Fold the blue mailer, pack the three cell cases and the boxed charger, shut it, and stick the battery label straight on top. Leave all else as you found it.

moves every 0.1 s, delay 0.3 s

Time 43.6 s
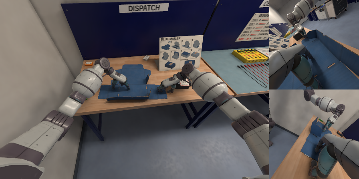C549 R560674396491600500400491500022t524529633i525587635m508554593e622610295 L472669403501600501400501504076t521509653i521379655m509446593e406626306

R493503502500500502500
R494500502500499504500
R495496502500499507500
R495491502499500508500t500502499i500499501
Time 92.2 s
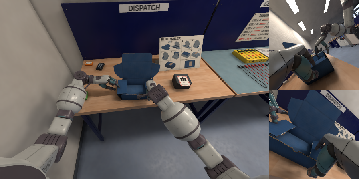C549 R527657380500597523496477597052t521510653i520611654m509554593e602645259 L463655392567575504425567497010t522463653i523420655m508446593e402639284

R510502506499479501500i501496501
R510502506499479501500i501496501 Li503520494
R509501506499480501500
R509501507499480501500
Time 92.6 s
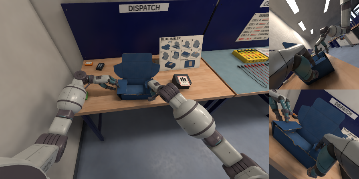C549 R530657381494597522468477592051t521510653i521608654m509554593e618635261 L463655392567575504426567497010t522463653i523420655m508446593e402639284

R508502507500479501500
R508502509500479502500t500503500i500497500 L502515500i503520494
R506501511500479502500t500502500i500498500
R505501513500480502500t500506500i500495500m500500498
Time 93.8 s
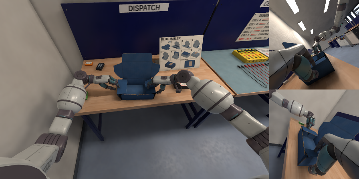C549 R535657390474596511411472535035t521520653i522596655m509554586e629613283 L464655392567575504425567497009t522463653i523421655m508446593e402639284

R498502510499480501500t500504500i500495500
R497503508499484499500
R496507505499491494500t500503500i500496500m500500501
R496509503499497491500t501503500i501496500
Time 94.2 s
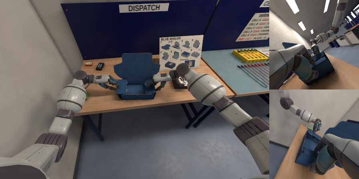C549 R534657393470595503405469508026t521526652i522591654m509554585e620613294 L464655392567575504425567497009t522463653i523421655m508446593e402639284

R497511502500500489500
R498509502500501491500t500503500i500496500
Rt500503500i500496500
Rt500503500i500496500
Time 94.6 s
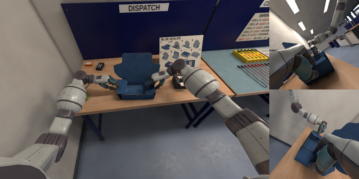C549 R533659394477597499403477497021t522529652i522588654m509554585e617610299 L464655392567575504425567497009t522463653i523421655m508446593e402639284

Rt500503500i500496500
Rt500503500i501495500
Rt500503500i501495499
Rt500503500i501494499
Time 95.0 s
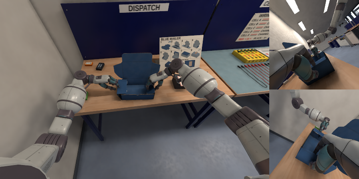C549 R533660394483598500402483498017t522532652i523585654m509554585e617609300 L464655392567575504426567497009t522463653i523421655m508446593e402639284

Rt500503500
hold
Ri501494499m500500501
Rt500503499i501493499 Li504521494
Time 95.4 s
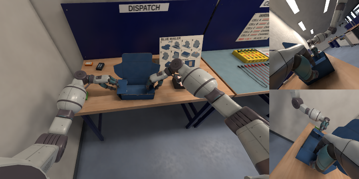C549 R533660394483598500402483498013t522535653i523584655m509554585e617609300 L464655392567575504426567497009t522463653i523421655m508446593e402639284

Rt500504499i501492499
Rt500506499i501492499m500500499
Rt500506499i501492498
Rt500507499i501492498m500500498
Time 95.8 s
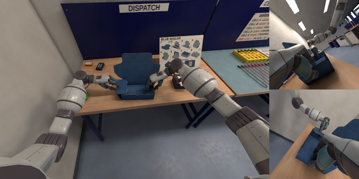C549 R533660394483598500402483498011t522536653i523582655m509554586e617609300 L464655392567575504426567497009t522463653i523421655m508446593e402639284

R502502502500500504500t500507499i501491498 Li503520493
R504502502500500509500t500508498i501490498m500501498
R505503502499500512500t500509497i501489497m500501498
R504502502499500512500t501510498i502487497m500501498 Li503520494
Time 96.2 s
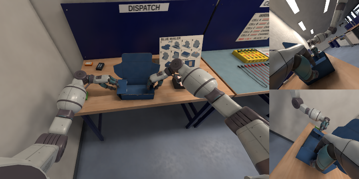C549 R533660394482598500402482498008t522538652i524580654m509554584e617610299 L464655392567575504426567497009t522463653i524421655m508446593e402639284

R502506503500500504500t501509498i502485496m500500498
R499511502500500494500t501510498m500500498 Li502519494
R496514502500500487500t501510497i503483495m500500498
R496517502500500486500t501510497 Li503519495
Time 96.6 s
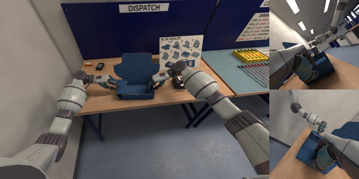C549 R534660394468595499405468498006t522541652i523580655m509555582e616613296 L464655392567574504426567497009t522463653i524422654m508446593e402639284

R496520502500500486500e500492510
R496521501499500486500 Li503518495
R496521501499500485500t500511497i501491497m500500501
R496521501498500485500
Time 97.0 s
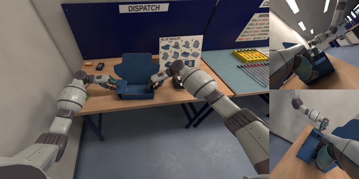C549 R534662395483599501401483498002t522543652i524574653m509556578e617609301 L464655393566575504425567497009t522463653i523422655m508446593e403639285

R496520501498500486500
R496518501498500487500 Li503519494
R497516501498500491500
hold
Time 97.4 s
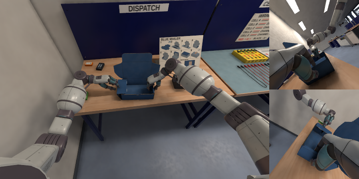C549 R534664395504600502400504498000t522542652i525567651m509556574e615605306 L463655392567574504426567496009t522463653i523421655m508446593e402639285

hold
R500513501 L509506502499502504500
L515498504499503504500
L521497504499503505500
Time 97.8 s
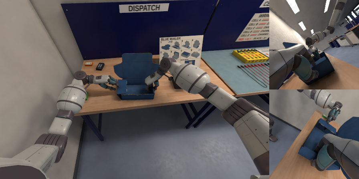C549 R533665394515599501401515498000t522541652i525566651m509556573e614604307 L463655392567574504426567497009t522463653i523421655m508446593e402639284

L523499502500502507500i501509497
L523501501500501508500i500502499
L521502501500500508500t500499500i499499501
L515503501499500509500i499496501
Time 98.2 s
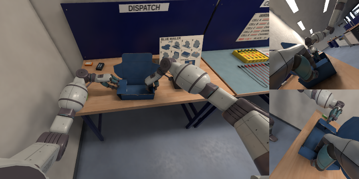C549 R533665394515599502401515498000t522541652i525566651m509556574e614604306 L469652392564577501423564498003t522463653i525435651m508446593e404639286

L508504501499500510500i498495502
L506508501499500513500t500497500i498493502
L506513501499500515500i497493502
L506515501499500516500t501496500i498493502
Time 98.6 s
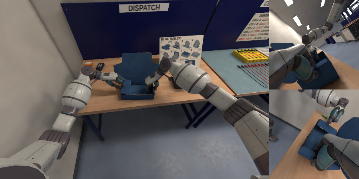C549 R533665394515599502401515498000t522541652i525566651m509556574e614603307 L476651392554584501416554498006t521465653i525432652m508446593e404637289

L506516501499500515500i498494501
L505516501499500513500t501495499i498496500
L505516501499500512500t501494499i499497500
L504515502500500511500t501493499i499499500
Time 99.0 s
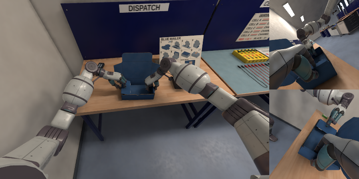C549 R534665394515599502401515498000t522541652i525566651m509556574e614604307 L477654392536593501407536498011t521466654i523423655m508446593e402634292

L504513502500500509500t501493499
L503511501499500506500i499501500
Lt500492498i499502500
hold
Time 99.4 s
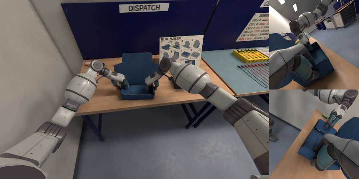C549 R534665394515599502401515498000t522541652i525566651m509556574e614604307 L477658392521598501402521498013t521465654i523419655m508446593e401632295

Lt500491498i499503500
Lt501491498
Li499504499
hold
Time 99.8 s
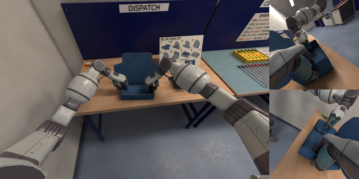C549 R534665394515599502401515498000t522541652i525566651m509556574e614604307 L477659392517599500401517498012t521465654i523419656m508446593e401631295

Lt501491498
Li499503499
Lt501492498i501508498m500500499
Lt501487497i502514496m500501496
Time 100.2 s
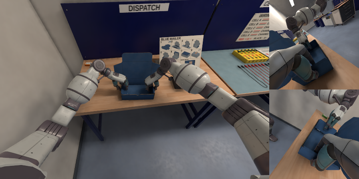C549 R534665394515599502401515498000t522541652i525566651m509556574e614604307 L477659392517599500401517498011t521464653i523420655m508446593e401631295

Lt502482495i503519494
Lt502481495i502514496m500500496
Lt502482495m500500496
Lm500500496
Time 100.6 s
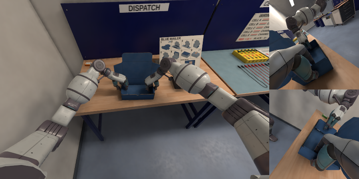C549 R534665394515599502401515498000t522541652i525566651m509556574e614604307 L477659392517599500401517498008t521464653i524425654m508446591e401632295

Lm500500496
Lm500500496
hold
L501504501500500497500m500500496
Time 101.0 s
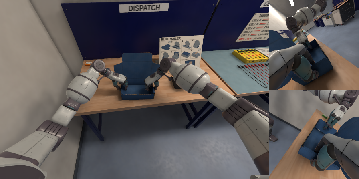C549 R534665394515599502401515498000t522541652i525566651m509556574e615604307 L477659392517599500401517498007t521463653i524426654m508446586e401631295

L497504501500500493500
L494504500500500489500
L494504501500500488500m500499498
L497505501
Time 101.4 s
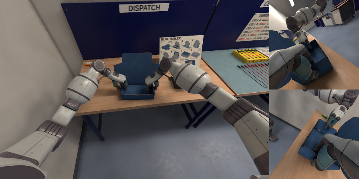C549 R534665394515599502401515498000t522541652i525566651m509556574e614604307 L477659392518598501402518498007t521463653i524426654m509446583e401632295

L500510501499500502500i502515495m500499498
L503514501499500510500
L504518501499500513500t503488497
L504520501499500514500
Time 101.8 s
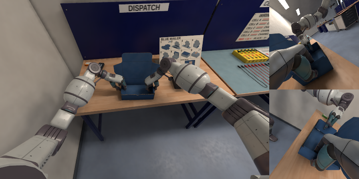C549 R533665394515599502401515498000t522541652i525566651m509556574e614603307 L475660392531595501405531498005t521459652i524424655m509445579e401634292

L505520501499500514500
L505520501498500515500
L505519501498500515500t501488497
L504519501498500515500i501505498
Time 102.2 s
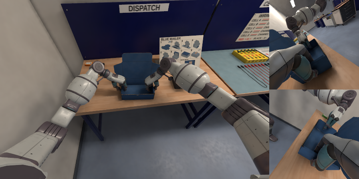C549 R534665395515599502401515498000t522541652i525566651m509556574e614604308 L476662393516599501401516497002t521458652i524428653m509444577e401632295

R500513501499500501500 L504517501498500514500
L503515501498500510500m500500505
L501514501498500505500
hold
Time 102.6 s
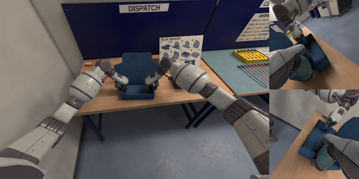C549 R533665395515599501401515498000t522541652i525566651m509556574e614604308 L476664393493600501400493497000t521459652i525435651m509444574e402628301

L500512501
hold
R500511501498500502500t500507498i500499500m500500503 L500510501499500499500t501492498i500502499m500500503
R500509502498499504500t500501500i500499500m500500501 L500508501499500497500t500499500i500501500m500500501
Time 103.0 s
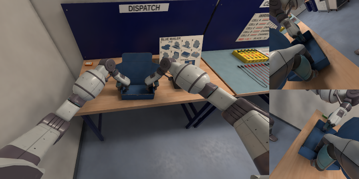C549 R533665394515599502401515498000t522541652i525566651m509556574e614604307 L477665392486599501401486497000t521460652i526435651m509444574e403627302

R500506502499499506500t500499500i500501500 L499505501499500495500t500501500i500499500
R502502502499499508500m500500501 L498501501499500492500
R503497502498500509500t500501499i500502500 L497496501499500491500t500499499i500498500
R503493501498500508500t500501499i500502500 L497492501500500492500t501499499i500498500
R502484499499500507500t500499500i499504501m500499502 L497483500500500494500t500501500i499496501m500501502
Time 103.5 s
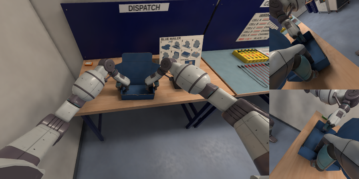C549 R533665393511599501401511497003t522538653i525566651m509556573e615604306 L477665391489599500401489497003t521463653i526435651m509444573e402628300

R501468498499500506500t500494500i498510502m500499503 L498469498499500495500t500505500i498490502m500503504
R501457497499500504500t500496500i499508502m500498506 L498458497499500496500t500503500i499493502m500501506
R501455495t500494500i498511502m500498510e511484501 L499456495t500505500i498489502m500503506
R503468488499500501500t500493501i498513502m500499511e514487497 L497467489t500507501i498487502m500500509
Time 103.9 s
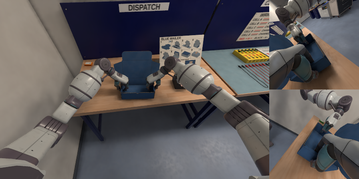C549 R533659393500600501400500497005t522537652i525570651m509556575e617604303 L476658391500600501400500497005t521464653i525431652m509445576e400627298

R507482480t500490501i498515502m499500510 L495482480t501510501i498485501m500500506
R507494478t500488501i499515501 L495494477t500512500i498485500m500497507
R504500486t500488500i499514500 L497500485t500512500i499487500m500498505
Rt500488500i499513500m500501503 Lt500512500i499487500m500500506
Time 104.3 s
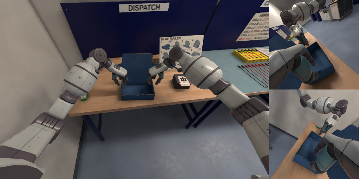C549 R534642392497600501400497497017t522531653i523582654m509553585e621599303 L476642390503600501400503497015t521469653i523419654m509447583e398624301

Rt500491500 Lt500510500i500489500
R500505501t500494500i500505500
hold
hold
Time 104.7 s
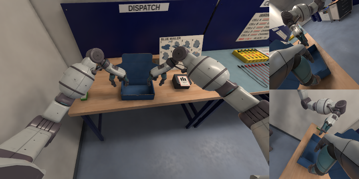C549 R536639386497600501400497497040t521516653i521600655m508554591e626599300 L474639384503600501400503497040t521483653i521401655m509445591e394625298

R501502497 L500502497
L499503497
hold
R500503500
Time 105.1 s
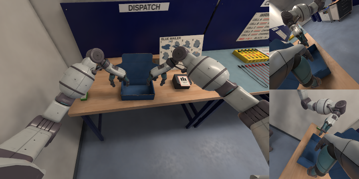C549 R536640386497600500400497497049t522511653i521605655m508555593e626599300 L474640384503600500400503497049t521489653i521395654m509446593e394625297

hold
hold
Lt500501500i500498500m500500501
Lt500507501i502492501m499498516
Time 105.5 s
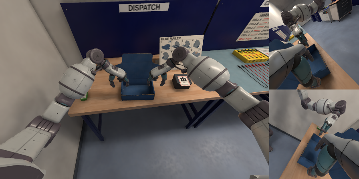C549 R536640386497600500400497497049t522511653i521605655m508555593e626599299 L474640383503600500400503497049t521489653i521395654m509446593e394625297

Lt500515501i505483501m498482542
L500502500t501519499i507483500m497445556
Lt501517498i507485498m498435543
Li504492498m499448519
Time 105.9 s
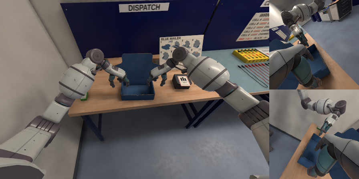C549 R536640386497600500400497497049t522511653i521605655m508555593e626599299 L474640383503600500400503497061t521497654i523385655m508444612e394625297

Lt500505499m500471503
Lm500486500
hold
Rt500499500i500502500m500500501
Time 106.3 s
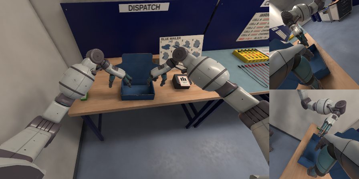C549 R536640386497600500400497497049t522511653i521605655m508555593e626599299 L474640383503600500400503497117t522513652i530371654m506380655e394626297

Rt500493501i502508501m499502516
Rt500485501i505517501m498514541
Rt500480499i507517500m498550556
Rt500483497i507515497m498564543
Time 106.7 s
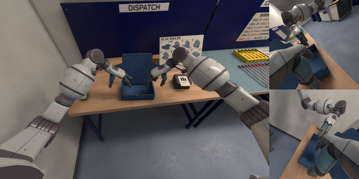C549 R536641386497600500400497497052t521509654i522608655m508554597e626599299 L474640383503600500400503497119t522513652i530370653m506370655e394626297

Ri504508498m499554520
Rm500532503
Rm500516500
Rt500499500
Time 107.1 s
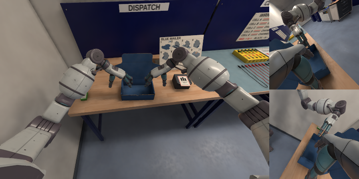C549 R536641386497600500400497497112t521488652i529626655m506615655e626599299 L474641383503600500400503497119t522513652i530370653m506370655e394626297

R505497500501503500500t500503502i500497501m500499500 L492500500499499500500t500498501i500503501m500502500
R516487502504509498500 L471500500497498500500i500505502m500501500
R526478503508515496500t500507502i500498501m500498500 L451501500496498500500t500494502i500508502m500502500
R531474503509517495500t500505501i500496500m500497500 L443503500495498500500t500498501i500504501
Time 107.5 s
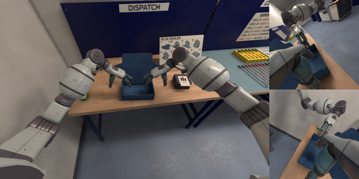C549 R537640386497600500400497498119t521486652i530629654m506630655e627599299 L473641383503600499400503497119t522513652i530371654m506370655e393625297

R531475502509518495500t500505501m500495500 L443507500494498500500t500496501i500503500m500505500
R531475504509518496500t500503500 L444510501494498500500t499496500i500502499m500508500
R532475504509517496500t500505500i500500498m500495500 L445512501494497501500t499494500i500505499m500510500
R532475504509517495500t500507500i500498498m500495500 L446513500495497501500t500492500i500503500m500510500
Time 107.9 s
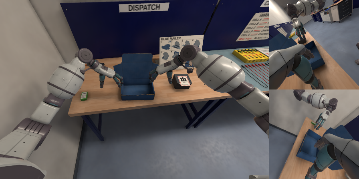C549 R549630388505599512402502521110t521493653i530621656m506625655e638593291 L452642383503600493400503494113t522509653i530378655m506373655e383622292

R532474504509518495500t500506499i500496498m500493500 L445513499495498501500t500491500i500504500m500505500
R530475504509518495500t500505499i500494499m500495500 L444512499494498501500t500495500i500505500m500505500
R530475504509517495500t500506500i500497500m500494500 L444512501494498501500t500496500i500507500m500505500
R530475504509517495500t500503500i500495500m500495500 L445513501495498501500t500497500i500508500
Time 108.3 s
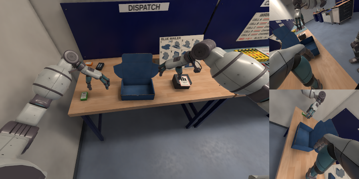C549 R562620390515596522411504545096t521501654i529617655m506618655e646587282 L429647382504599486401502490096t522499654i530382655m506384655e374618287

R531476504509517495500t500505500i500495500m500493500 L451518501495498501500t500495500i500504500m500505500
R531475504509517495500t500502500 L461525500496498501500t500492500i500504500m500505500
R527478504508515495500t500502500i500495500m500495500e508489492 L474527500t500497500i500504500m500505500
R515488502505509497500t500503500i500495500m500495500 L487517500499499502500t500498500m500504500
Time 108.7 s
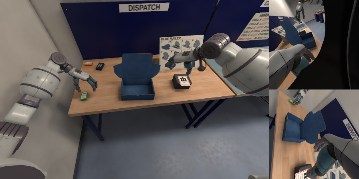C549 R575609392528592528425502566085t521506654i529611655m506611655e652582277 L407652382504598478401501487084t521495654i530391655m506390655e369613286

Lt500501500i501500500m500501500
R500501500m500498500 L501500500500500501500t500495500i500502500m500502500
Rt500499500 L501500500t500500499i500501500m500501500
Rt500504500i500496500m500498500 Lt500501500i499500500
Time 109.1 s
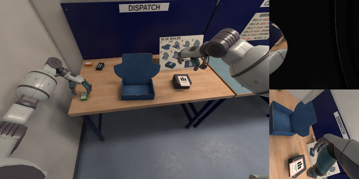C549 R583603393536588531436500577075t521509654i529605655m506605655e654580275 L400660382504597476401500485076t522491654i530395655m506395655e369613286

Rt500501500i501500500m500500499 Lt500495500i500505500m500503500
R499499501i500499500m500499500 L499499501t500499500i500501500m500500499
Rt500501500i500502500m500501500
L500499501i500498500m500499500
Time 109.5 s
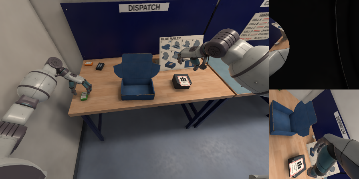C549 R583603393536588531435500576071t521511654i530602655m506603654e654580275 L400660382503597476401500485073t521489654i529396655m506396655e368613286

hold
hold
L501509500
L502518500t500498500i500501500m500502500
L502522499t500494500i500505500m500505500
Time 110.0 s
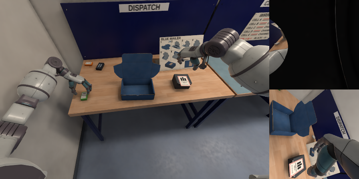C549 R583603393536588531435500576072t521512654i530604655m506604654e654580275 L400659383503597476401500485072t521488653i530396655m506396654e369613286

L501517500t500491500i500508500m500508500
L500510500t500489500i500510500m500510500
Lt500489500i500511500m500511500
Lt500490500i500511500m500511500
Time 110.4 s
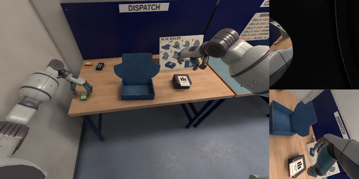C549 R583603393536588531435500576072t521512654i530604655m506604654e654580275 L400666383503597476401500485066t522485653i530399655m506399655e370615286

Lt500492500i500506500m500505500
Lt500502500i500502500m500501500
L500501500t500496499i500504499m500501499
Lt501490498i500508498m500504499
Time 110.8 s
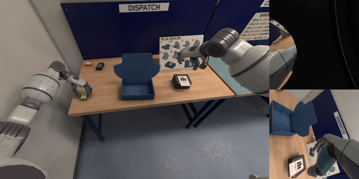C549 R583603393536588531435500576072t521512654i530604655m506604654e654580275 L400667383503597476401500485042t522474654i530411655m506411655e371615286

L501498500t501484496i500511497m500505498
L508483501500497500500t501485497
L517468502500494500500t501483497i500511498m500506499
L531466503500489500500m500506499
L543475502500485500500
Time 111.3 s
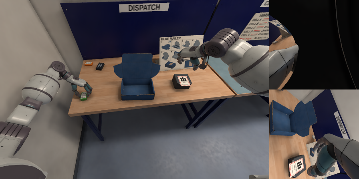C549 R583603393536588531435500576072t521512654i530604655m506604654e654580275 L402665382504597476401500484040t522473653i530413654m506412654e370615285

L551483503500482499500
L553484505500480499500
L554485506500480499500
L554484506501480500500e516518496
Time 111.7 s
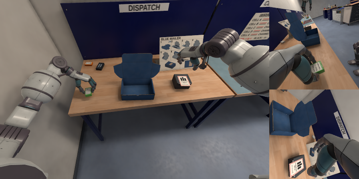C549 R583603393536588531435500576072t521512654i530604655m506604654e654580275 L417654384508597477406499465040t522473653i530413655m506412655e371618283

L554484505501480500500
L555485505501480499500
L555485506501480499500
L555488505501480499500
